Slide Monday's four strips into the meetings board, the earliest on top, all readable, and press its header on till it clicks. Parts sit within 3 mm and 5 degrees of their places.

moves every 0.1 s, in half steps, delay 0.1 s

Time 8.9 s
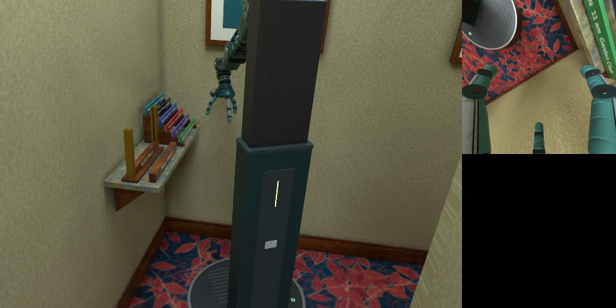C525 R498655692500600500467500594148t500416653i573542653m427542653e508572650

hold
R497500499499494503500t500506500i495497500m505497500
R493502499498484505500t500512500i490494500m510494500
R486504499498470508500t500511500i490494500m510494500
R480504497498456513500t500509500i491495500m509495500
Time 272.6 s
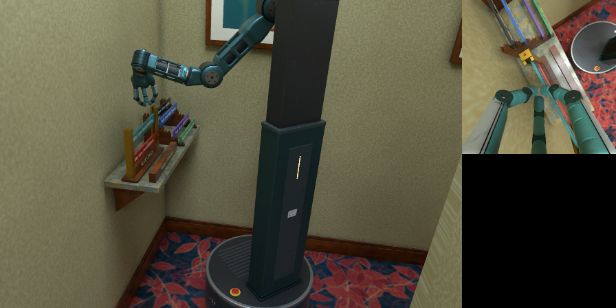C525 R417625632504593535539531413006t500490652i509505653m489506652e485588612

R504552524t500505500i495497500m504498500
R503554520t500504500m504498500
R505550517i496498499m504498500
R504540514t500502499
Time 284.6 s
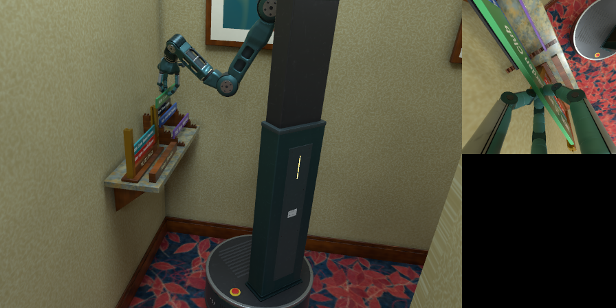C525 R429620651485599505538510408002t500495652i514508652m494503651e499600628

R447496396498500492500
R447496403498498492500
R451500410498498494500
R459502416499500496500
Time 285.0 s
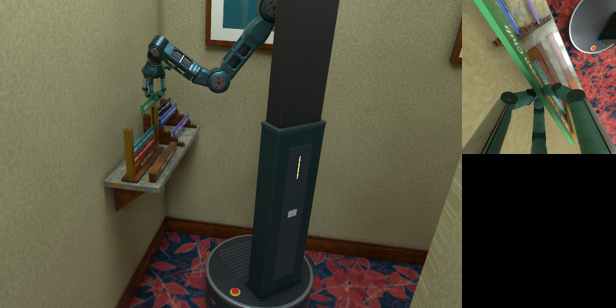C525 R419620630491600504539507408002t500495652i514508652m494503651e488592619

R470506429499500496500
R480510443
R490514455
R494514464
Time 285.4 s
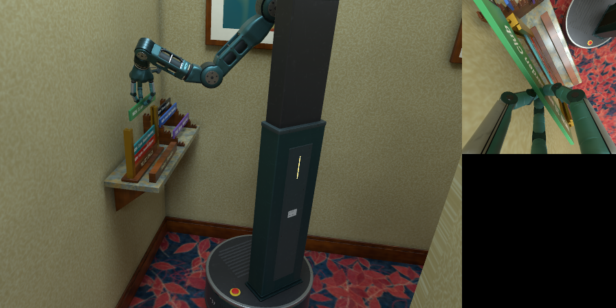C525 R413622616493600504539506408002t500495652i514508652m494503651e484588612

R499510480
hold
R500500500
hold
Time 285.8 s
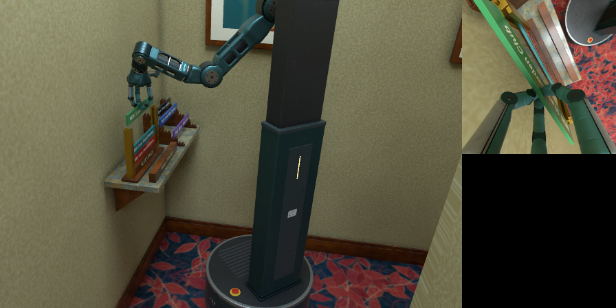C525 R413623612493600503539506408002t500495652i514508652m494503651e484587611

hold
R503498505499500502500
R506498509497500505500
R506500509
hold
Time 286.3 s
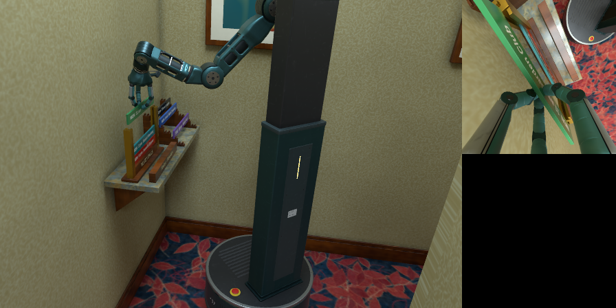C525 R413623614491600502539506408002t500495652i514508652m494503651e486589612

hold
hold
hold
R500504500
R502510499e502514499
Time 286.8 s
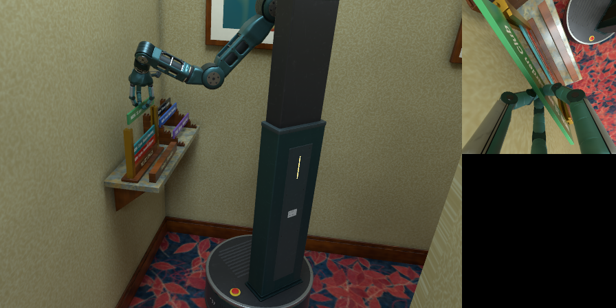C525 R413624614491600502539506408002t500495652i514508652m494503651e486589612

R502512499e502518499
hold
hold
hold
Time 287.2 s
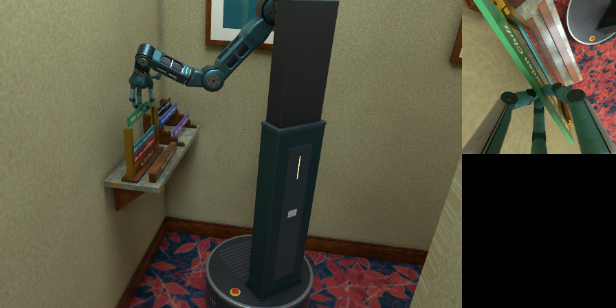C525 R413625614491600502539506408002t500495652i514508652m494503651e486591612

hold
R501502502
R501514502e502514499
R500530500e502532499
R502542499e502544499
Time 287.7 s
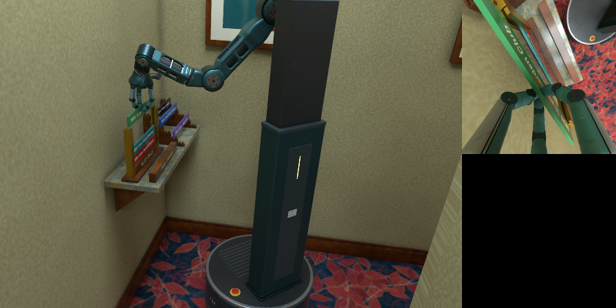C525 R413627614491600502539506408002t500495652i514508652m494503651e486594612

R500536500e500540500
R501522502e500526500
hold
hold
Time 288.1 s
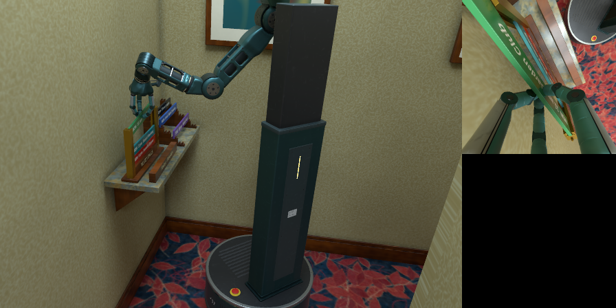C525 R413633613490600502539506408002t500495652i514508652m494503651e486600612

hold
R501506502500500500500
hold
R501502502
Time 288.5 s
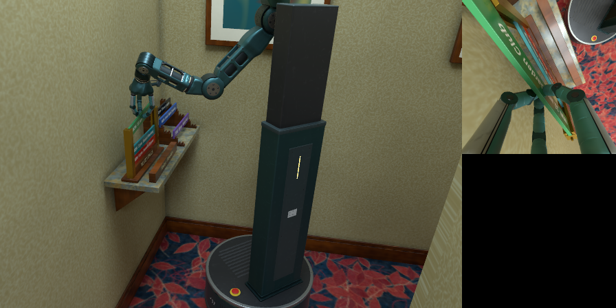C525 R413633613490600502539506408002t500495652i514508652m494503651e486599612

R501488502e502484501
R501470502e502466501
R501454502e501454502
R502450501e500454500
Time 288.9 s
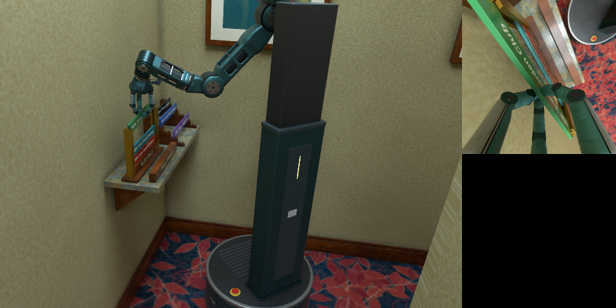C525 R413629614491600502539506408002t500495652i514508652m494503651e486594612

R500454500e500456500
R500470500e500466500
hold
R500500500
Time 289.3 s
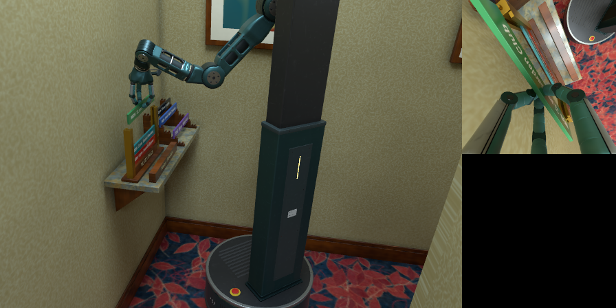C525 R414621614490600502539506408002t500495652i514508652m494503651e486587612

hold
hold
hold
R500498500494500502500
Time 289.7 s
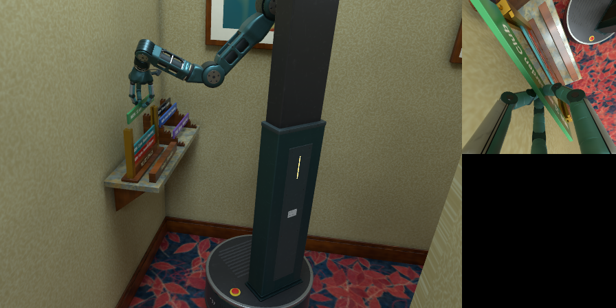C525 R413622614491600502539506408002t500495652i514508652m494503651e486587612

R500498500490500503500
R501500502492500500500
hold
R501500502498500501500
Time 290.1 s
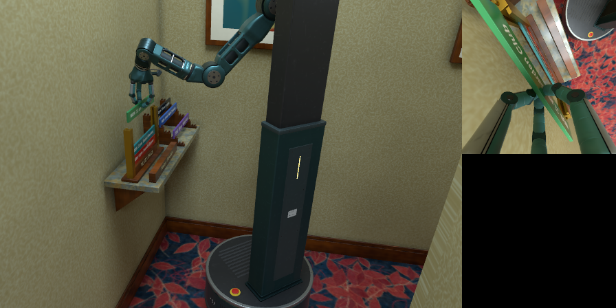C525 R413622614490599497539501408002t500495652i514508652m494503651e486588613

R500498500
hold
hold
R502508499e500508500
R500520500e500520500
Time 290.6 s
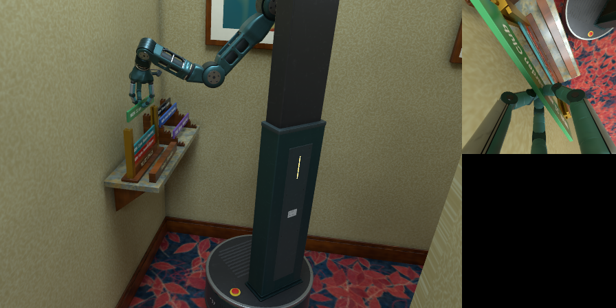C525 R413621614489599497539501408002t500495652i514508652m494503651e486588614

R500526500e500526500
R500516500e500518500
hold
hold
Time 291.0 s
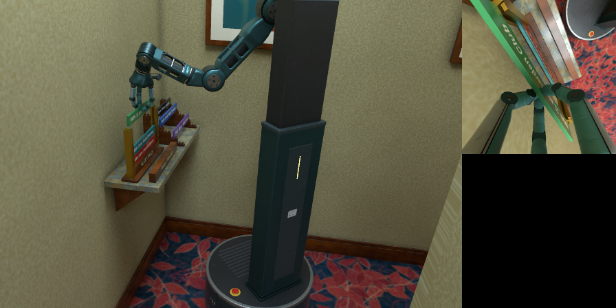C525 R413626614489599497539501408002t500495652i514508652m494503651e486592614

R502498499502500499500
R502498501
hold
hold
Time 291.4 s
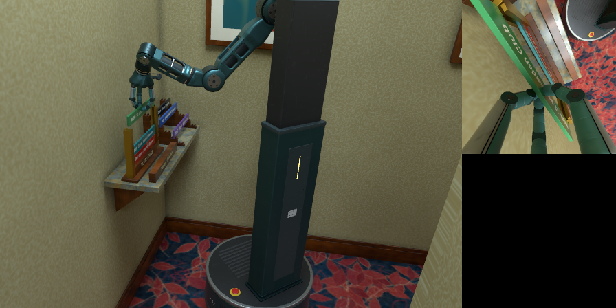C525 R413625614490599498539502408002t500495652i514508652m494503651e486592613

hold
R500502500
R500506500
R502508499e500508500
hold
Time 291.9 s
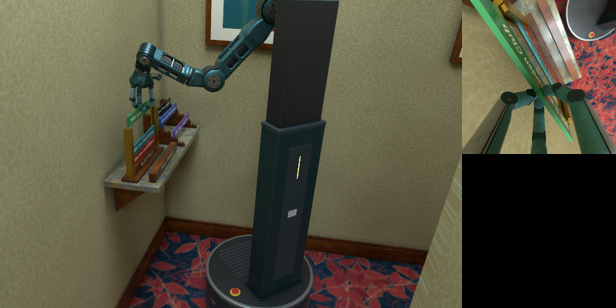C525 R413626614490599498539502408002t500495652i514508652m494503651e487592613

hold
hold
R500498500
hold
hold
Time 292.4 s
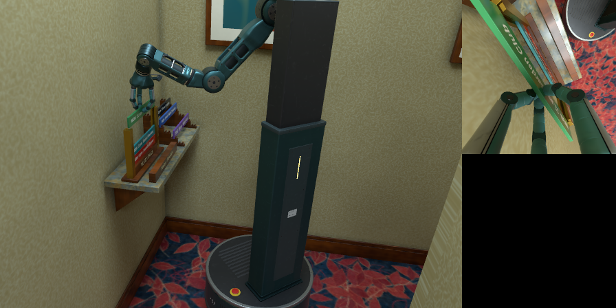C525 R414626614490599498539502408002t500495652i514508652m494503651e486593613

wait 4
R500502500
R500506500e498508501
R500506500
hold
hold
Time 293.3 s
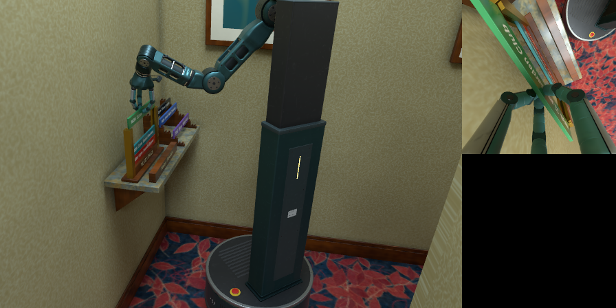C525 R413628614490599498539502408002t500495652i514508652m494503651e486594613

hold
R500502500
R500512500e500514500
R500526500e500528500
R502534501e500536500
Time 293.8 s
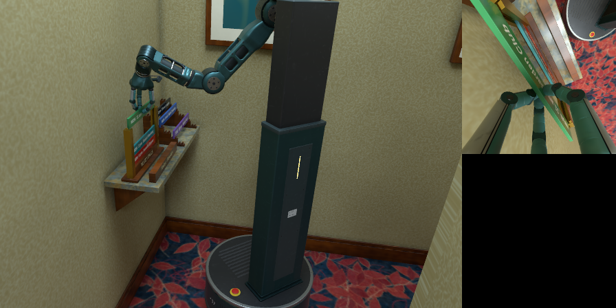C525 R413629614490599498539502408002t500495652i514508652m494503651e486597613

R500526500e500528500
hold
R500502500
hold
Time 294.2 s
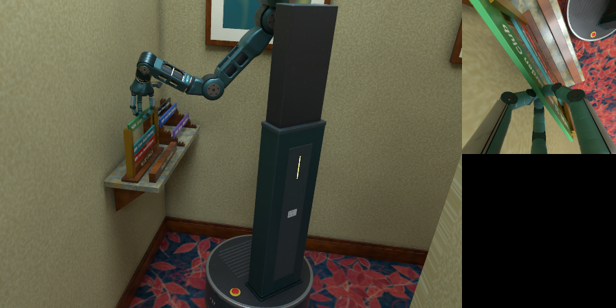C525 R413634614490599498539502408002t500495652i514508652m494503651e486600613

hold
hold
hold
R500510500e500512500
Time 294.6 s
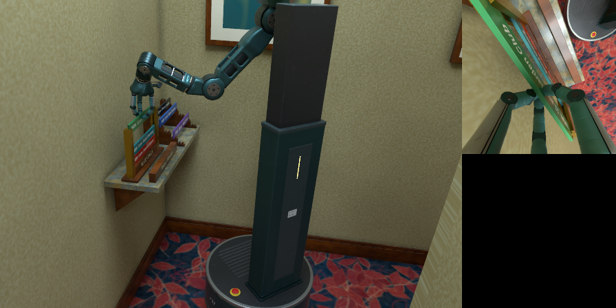C525 R413634614490599498539502408002t500495652i514508652m494503651e486600613

R500528500e500530500
R502544499e500544500
R500552500e502548501
R500552500e502546501
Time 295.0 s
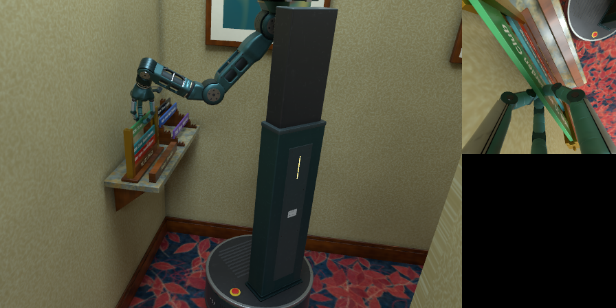C525 R413642614490599498539502408002t500495652i514508652m494503651e487608613

R500546500e502544499
R502530499e498540499
R502514499e498526499
R500502500
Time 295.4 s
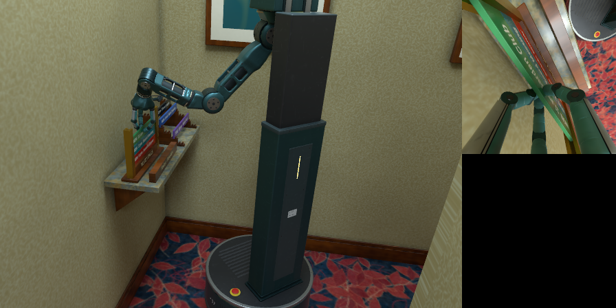C525 R413649614490599498539502408002t500495652i514508652m494503651e486616613

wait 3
Rt500519488i477487485m522487483
Rt500506497i493496497m507496496
Rt500499500i501500500m499500500
Rt500499500
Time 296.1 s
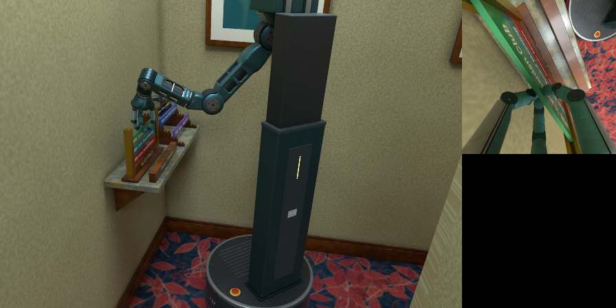C525 R413649614490599498539502408006t500493653i515509652m493504652e486615613

Rt500498499i501500499m499501499
Rt500498499i501501499m499501499
Rt500492500i505503500m494503500
Rt500486500i509505500m491505501
Rt500488500i507504501m491505501
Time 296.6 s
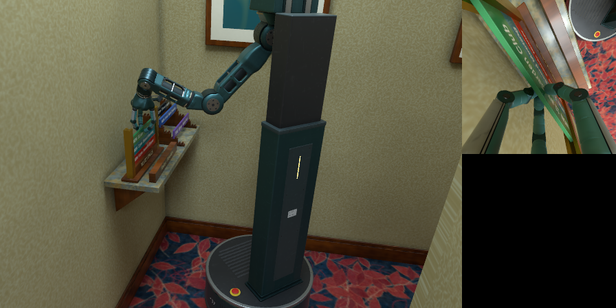C525 R413649614490599498539502408014t500488652i518511652m489506652e486615613

Rt500494500i503502500
Ri498499500m498501500
Rt500501500i497498500
Ri496498500
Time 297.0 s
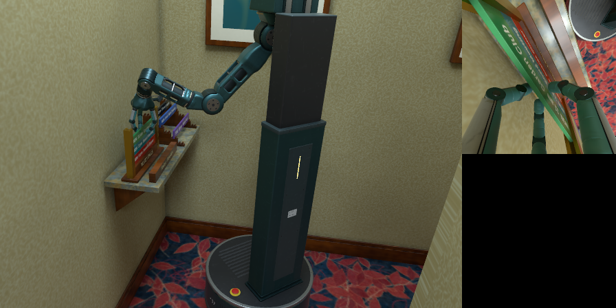C525 R413649614490599498539502408029t500479652i522513652m482510652e486615613

Ri496498500
hold
hold
R500490500e500490500
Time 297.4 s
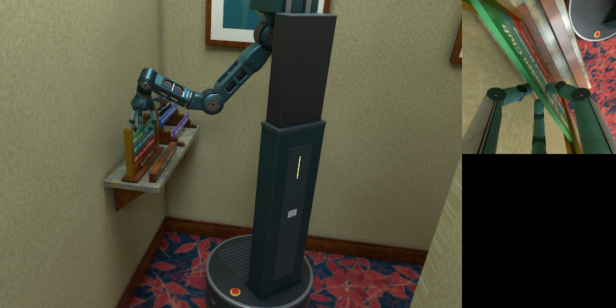C525 R413649614490599498539502408025t500479652i518511652m483510652e486615613

R500476500e500476500
R500458500e500462500
R501448502e498456501
R501446502e498454501
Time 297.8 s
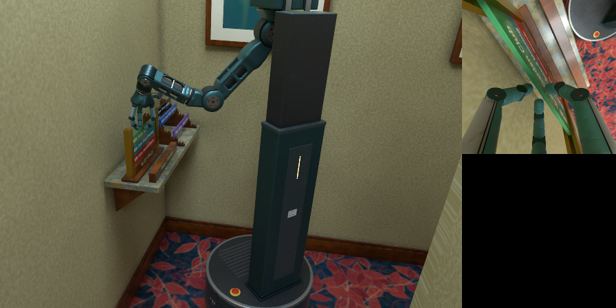C525 R413643614490599498539502408025t500479652i518510652m483510652e486609613

R500452500e498456501
R500456500e500458500
R500460500e500458500
R500460500e502458499
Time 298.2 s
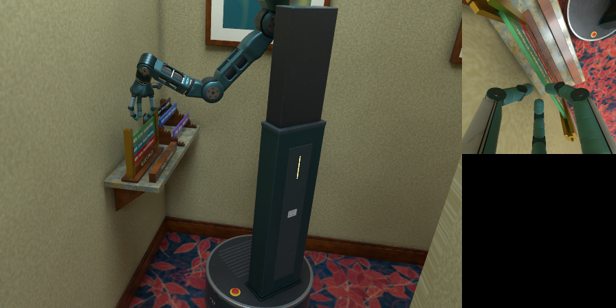C525 R413633614490599498539502408025t500479652i518510652m483510652e486600613

R502460499e502458499
R502458499e502458499
R500466500e502460501
R500480500e502470501
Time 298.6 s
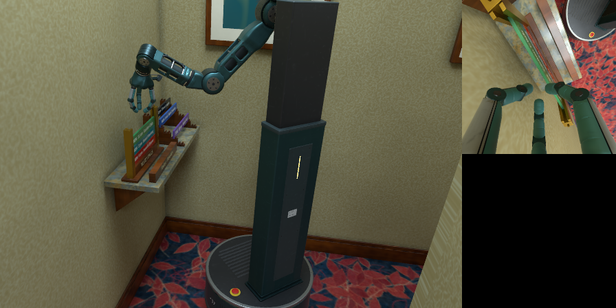C525 R414624614490599498539502408025t500479652i518510652m483510652e486591613

hold
hold
hold
hold
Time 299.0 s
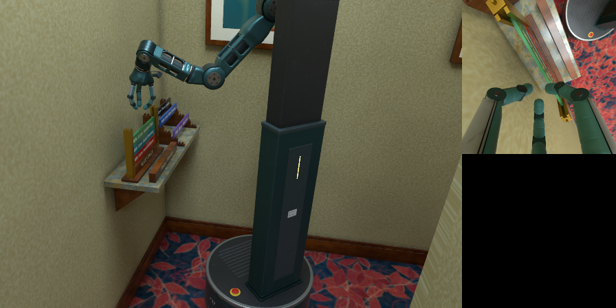C525 R414623614490599498539502408025t500479652i518510652m483510652e486590613

R501498504t500499500i501501500m499501500
R505498526501500502500
R512498553501500504500
R520496582502500506500
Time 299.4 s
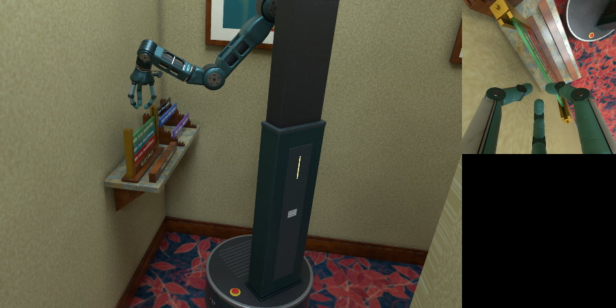C525 R414623618489599498539503408027t500479652i519511652m482511652e488591616

R523496599502500506500
R523498608502500508500
R521500608502500508500
R521506608504502507500
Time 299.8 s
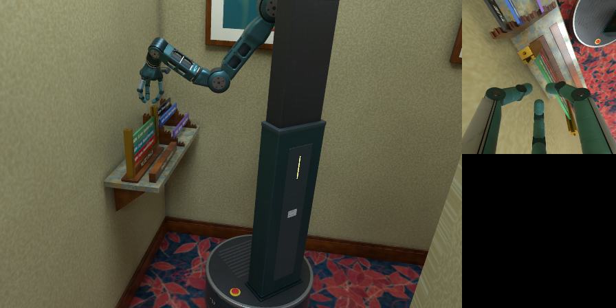C525 R419623640483599499539506408027t500478652i519511652m481511652e494597625

R522512610504502507500
R520516613502500508500
R520518613502500506500
R519524607502502508500
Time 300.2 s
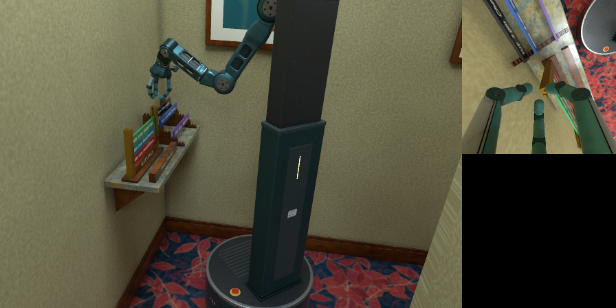C525 R423625662479598500538509408027t500478652i519511652m481511652e500599634

R519532602504502507500
R514540598504500507500
R511546594504500507500
R508554591502502508500
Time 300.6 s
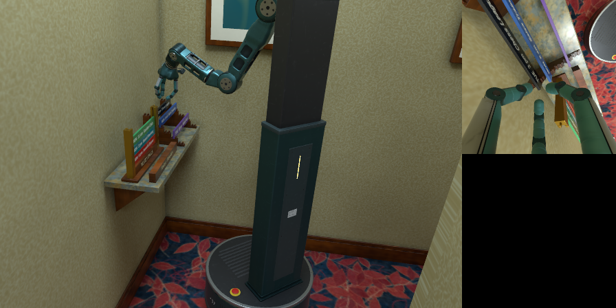C525 R426633683474597502537512408027t500478652i519511652m481511652e505601641

R508560591502502506500
R507558585502500506500
R506552577504500507500
R507540558
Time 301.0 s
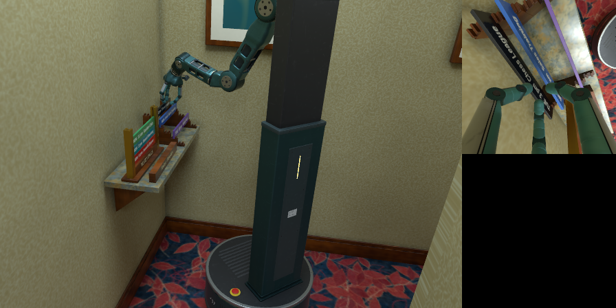C525 R427645700470596503537514408027t500478652i519511652m481511652e506600648

R507526540503502503500
R503512520
hold
hold
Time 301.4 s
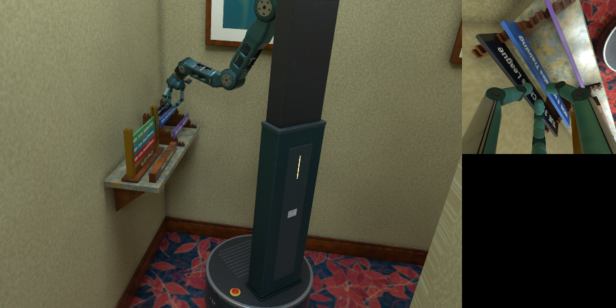C525 R428649706469595504536516408027t500478652i519511652m481511652e506599650

hold
R492510492
R484522486
R484528486
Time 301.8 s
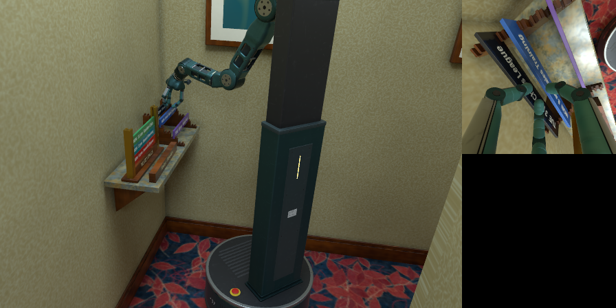C525 R427651705469595504536516408027t500478652i519511652m481511652e506599649

R489528489
R496526493
R499526496
R500524500
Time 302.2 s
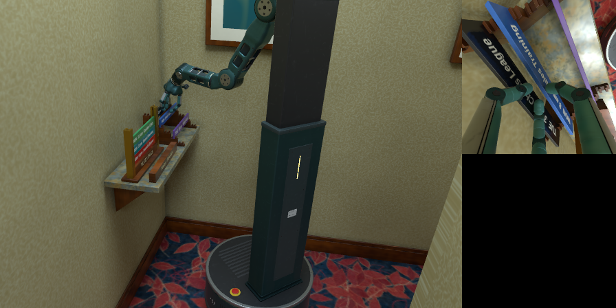C525 R425656703469595504536516408027t500478652i519511652m481511652e505599649

R501522502
hold
R500506500
hold
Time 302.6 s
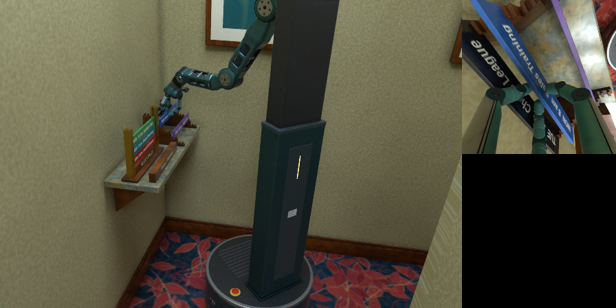C525 R425659703469595504536516408027t500478652i519511652m481511652e504599649

Rt500504500i496498500m504498500
hold
Rt500504500m504498500
Rt500504500i496498500m504498500
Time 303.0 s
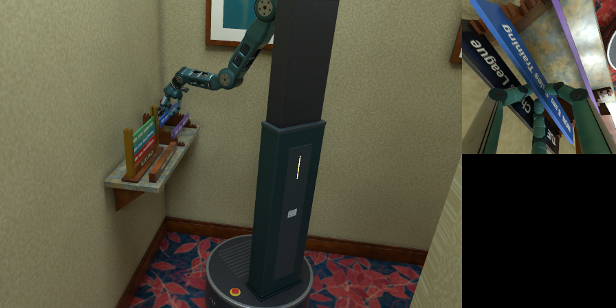C525 R425659703469595504536516408020t500482652i516509652m485509652e504599649

Rt500504500i496498500m504498500
Rt500504500i501500500m504498500
Rt500505500i501500500m504497500
Rt500505500m505497500
